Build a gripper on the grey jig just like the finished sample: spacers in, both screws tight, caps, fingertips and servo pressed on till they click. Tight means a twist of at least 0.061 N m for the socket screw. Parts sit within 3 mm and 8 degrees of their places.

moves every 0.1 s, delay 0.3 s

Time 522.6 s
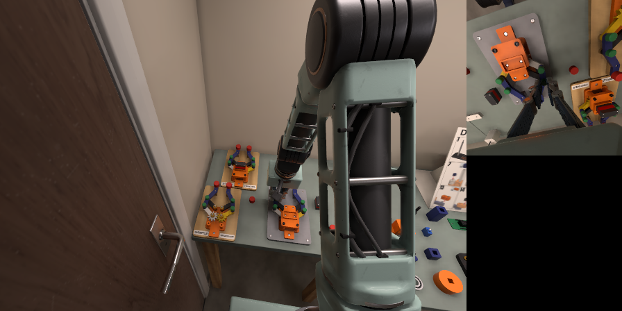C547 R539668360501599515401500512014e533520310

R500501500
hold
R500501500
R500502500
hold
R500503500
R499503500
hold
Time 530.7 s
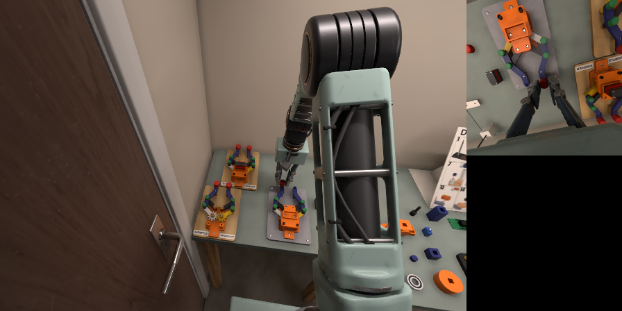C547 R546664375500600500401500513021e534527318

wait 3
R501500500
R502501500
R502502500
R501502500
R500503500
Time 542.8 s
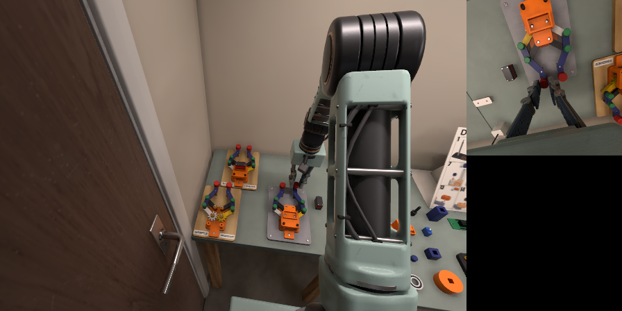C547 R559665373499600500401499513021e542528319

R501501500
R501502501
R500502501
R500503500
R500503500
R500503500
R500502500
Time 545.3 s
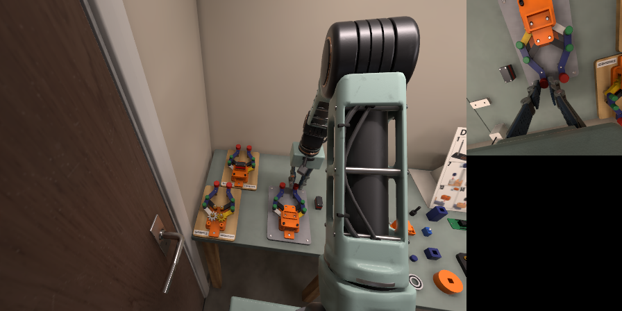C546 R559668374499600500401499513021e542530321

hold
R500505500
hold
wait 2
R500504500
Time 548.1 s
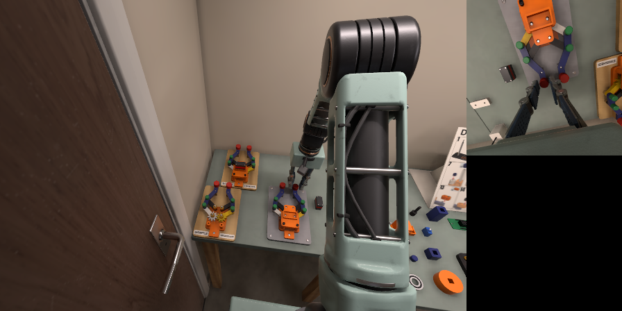C547 R559667373499600500401499513027e542530320

R527500483
R530503481
R529504480
R526508482
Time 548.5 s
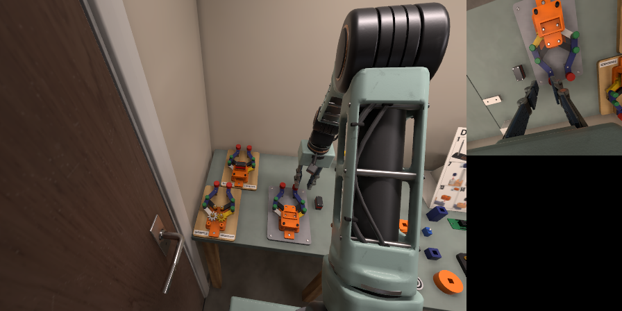C547 R566662369499600500401499513032e545526316

R521514486
R511519493500501499503
R503521497
R499518499
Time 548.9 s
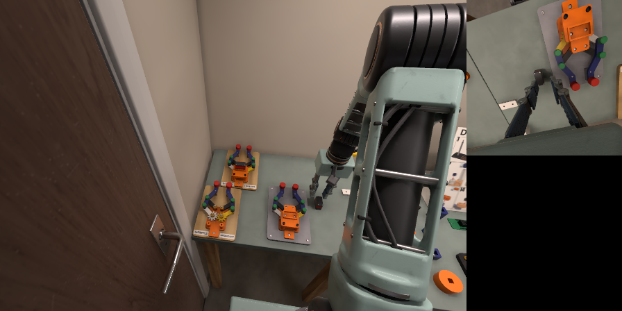C547 R577664362499600500401499513032e553525314

R500512501500500500494
R500506500
hold
R500500500
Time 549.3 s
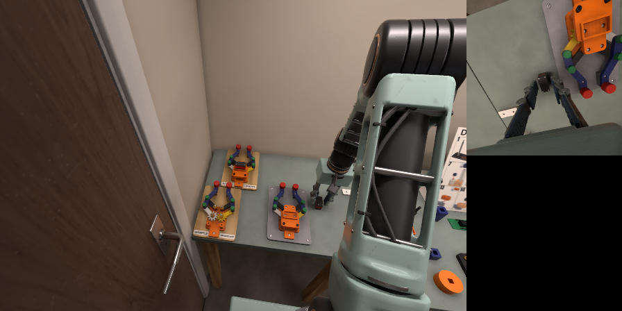C547 R579673360500600500401500514035e556529318

hold
hold
R500500500500500500480
hold
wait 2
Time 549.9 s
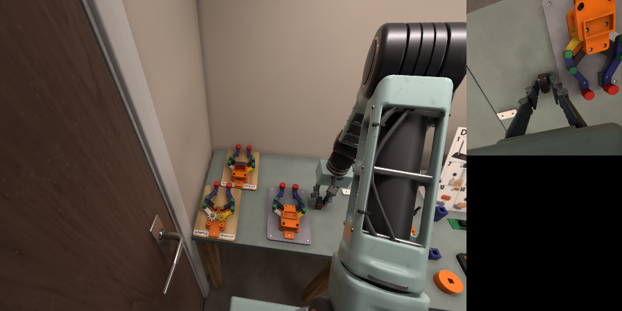C547 R579674360500600500401500514029e556530319

hold
hold
hold
hold
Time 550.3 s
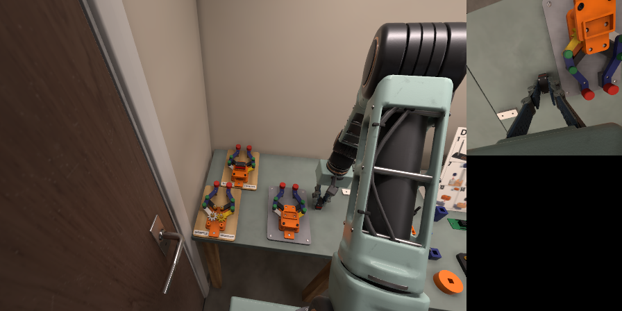C547 R579674360500600500401500514019e556530319

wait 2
R500494500
R500486500
R500478499
R499473499500499500500
R498469499500497500500
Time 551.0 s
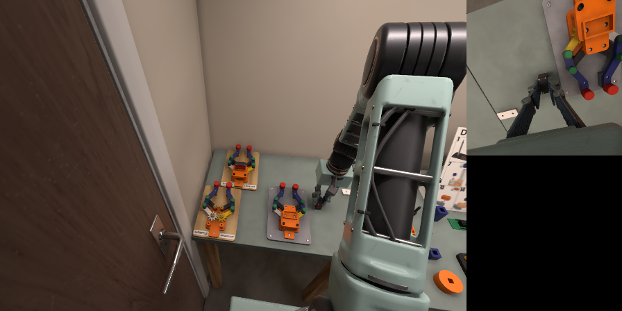C547 R579673360500600500401500514019e556530318

R496471498499494500500
R493482496499489500500
R490493495500485500500
R488499494500483500500
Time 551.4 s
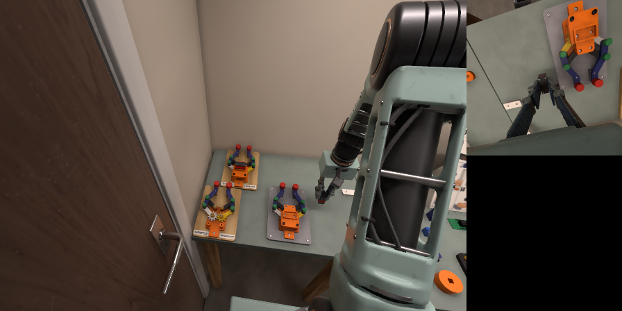C547 R579664360500600500401500512019e553523312

R488499494500483500500
R488500493499483500500
R489500494500483501500
R489500494500483501500
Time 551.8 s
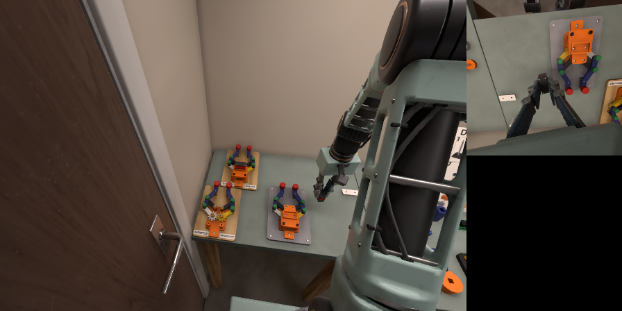C547 R575657358500600500400500491019e552519307

R489499493500483500500
R488499494500483500500
R488500494500483500500
R489499494499483500500
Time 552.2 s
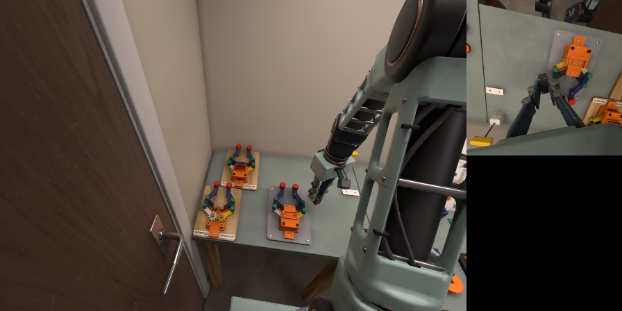C547 R571657355500600500405500468019e552517305

R488499494499483500500
R488500494500483500500
R489500493500483500500
R489500493500483500500
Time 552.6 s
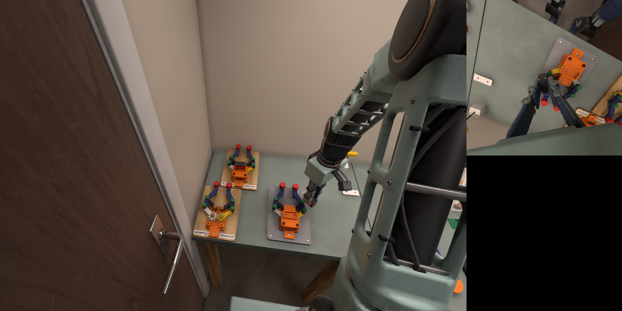C547 R565657352500600499418500443019e552515303

R488499494500483500500
R488500494500483501500
R488500494500483501500
R488500493500483500500
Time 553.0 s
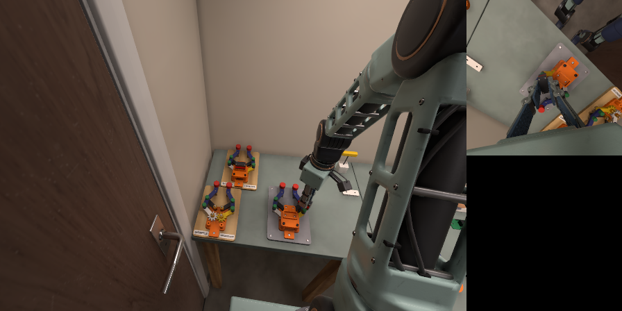C547 R560657349500600499436500423019e551514301

R488499494500483500500
R489499494500483500500
R489500494500484500500
R490502495500486500500
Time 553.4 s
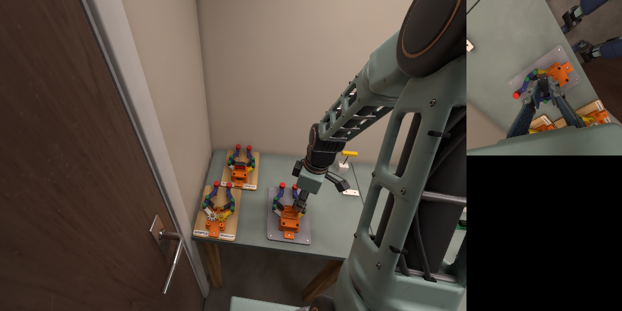C547 R555657347500600500458500409019e551513299

R492505496499489500500
R496508498499493500500
R498510499500497500500
hold
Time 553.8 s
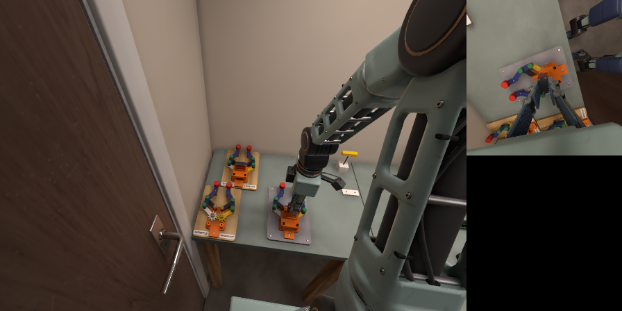C547 R550657344501600500481500402019e551512298

R500502499
hold
hold
hold
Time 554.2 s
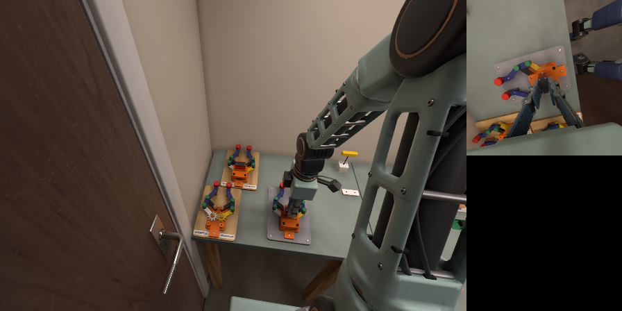C547 R549660343501600499488499401019e551514300

hold
R500500501
R501501501
R501502500
R501502500
R500502500
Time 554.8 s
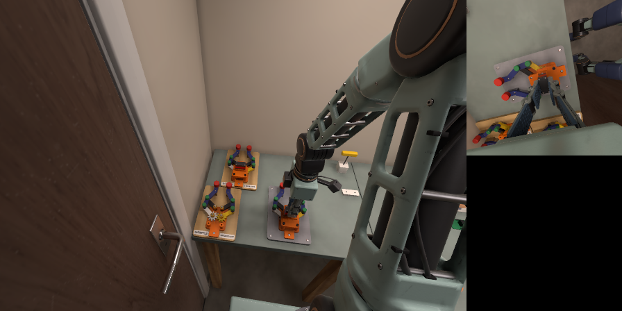C547 R549660343501600499487499401019e551514300

R500503501
hold
R500502500
hold
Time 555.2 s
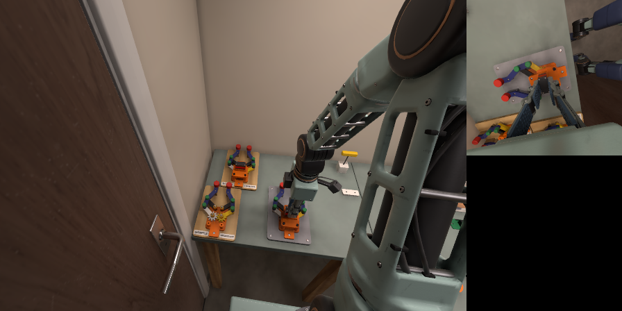C547 R549661343501600499487499401019e551514301

hold
hold
R500500500
R500501500
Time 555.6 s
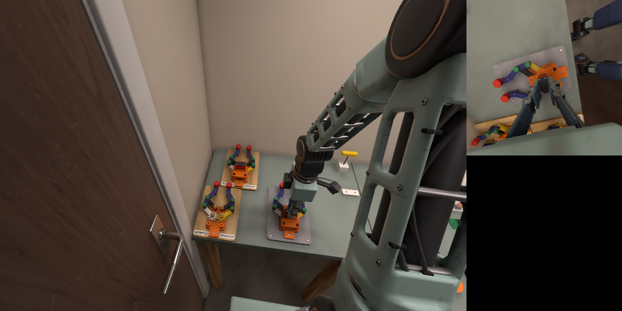C547 R549662344501600499487500401019e551515302

R500502500
R500502500
R500502500
R500503500
R500503500
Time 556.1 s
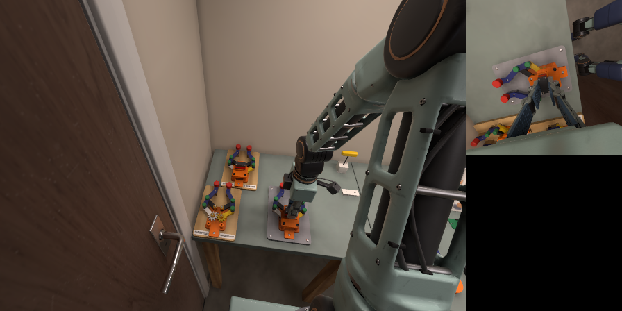C547 R549663344501600499487499401019e551515303

R500504500
hold
R500506500
hold
hold
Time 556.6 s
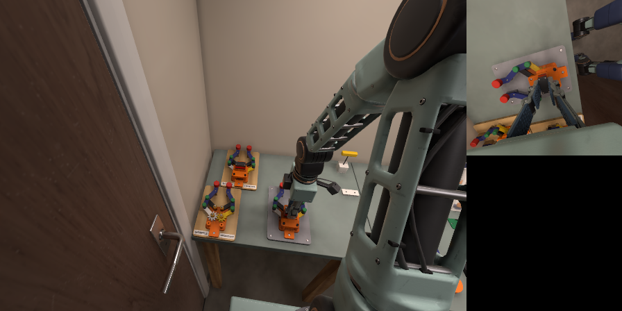C546 R549663344500600499487499401019e551515303

R500507500
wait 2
R500506500
R500504500
R500503500
R500501500
R500500500
R500499500
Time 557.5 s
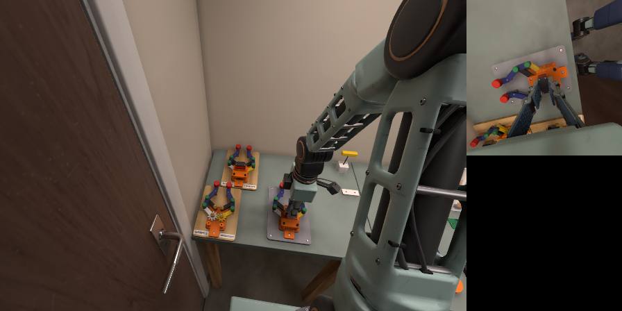C546 R549663344500600499487499401019e551515303

hold
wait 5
R500500500500500500515
R500500500500500500513
R500500500
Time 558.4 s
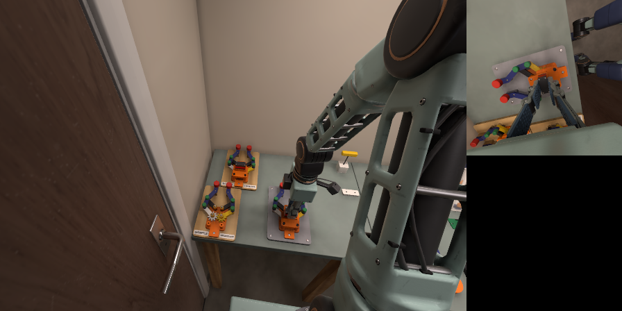C547 R549663343501600499487499401019e551515303

hold
hold
hold
R500494500
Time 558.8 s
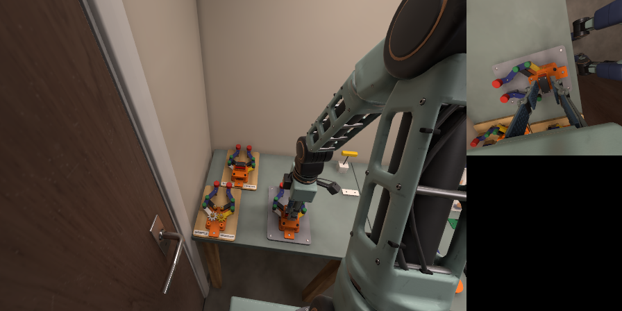C547 R549663344501600499487499401032e551515303

R500487500
R500479499
R501473499500500500505e495486478
R506469498
R512469497500500500506
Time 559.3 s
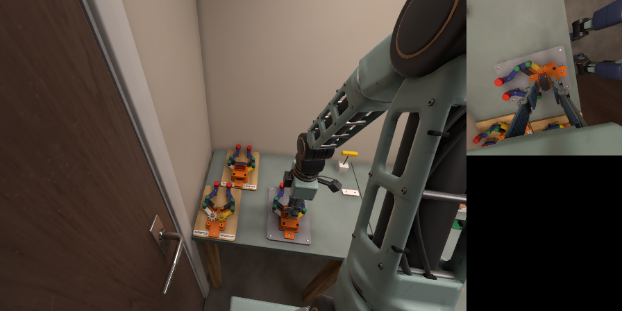C547 R549660343501600499487499401032e551514300

R520474495
R527479493500500500504
R530481492
R530482491499500500504
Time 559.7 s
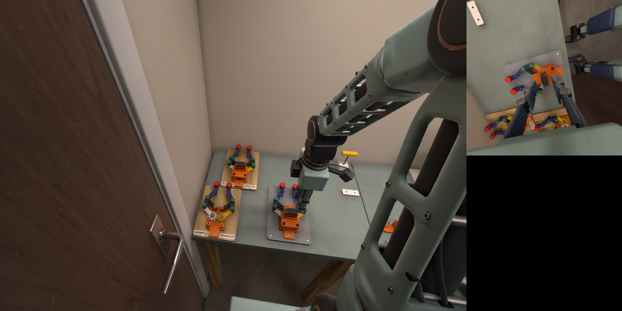C547 R552647343501600500487500401038e550507289

R529483491
R528484492
R525485492
R520487494500500500504
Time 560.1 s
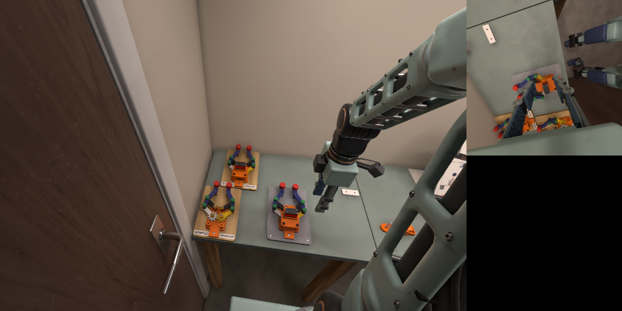C547 R566638339500600500488500401046e552504281

R514490496
R511494497
R506497498
hold
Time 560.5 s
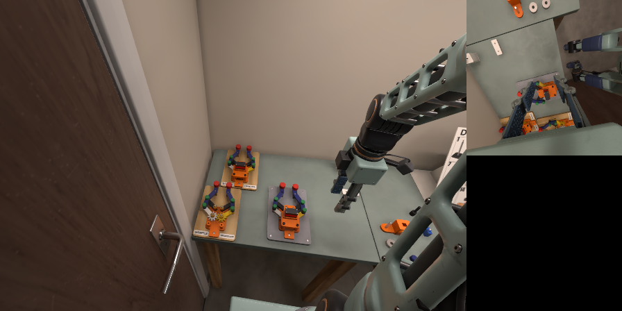C547 R576631336500600500488500401050e552503275

hold
hold
hold
hold
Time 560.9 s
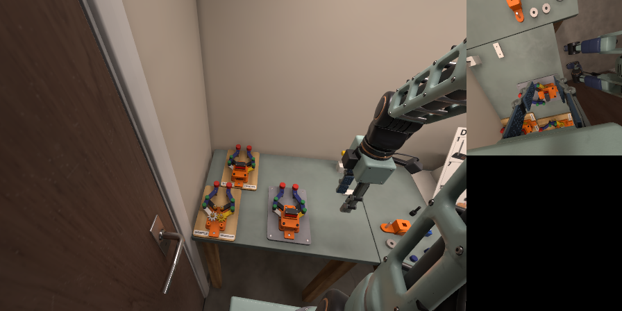C547 R578630335500600500487500401050e552502274

hold
hold
hold
hold
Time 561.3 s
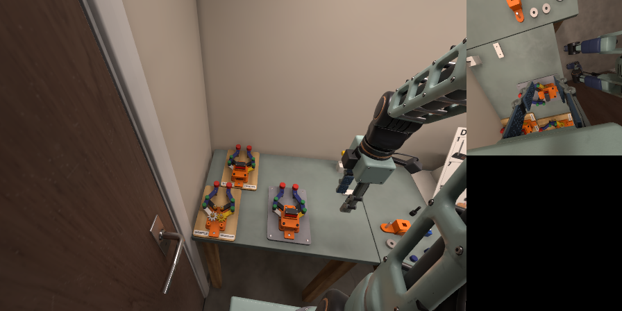C547 R578630335500600500487500401050e552502274

hold
hold
hold
hold
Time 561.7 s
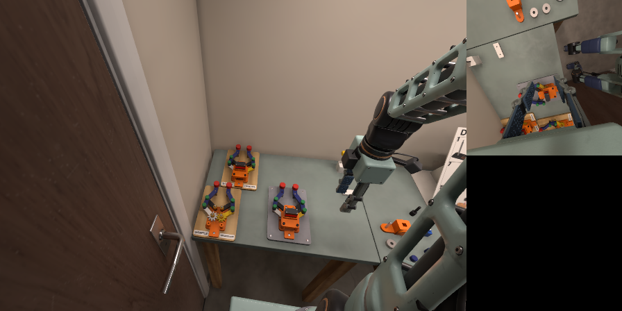C547 R578630335500600500487500401050e552502274

done
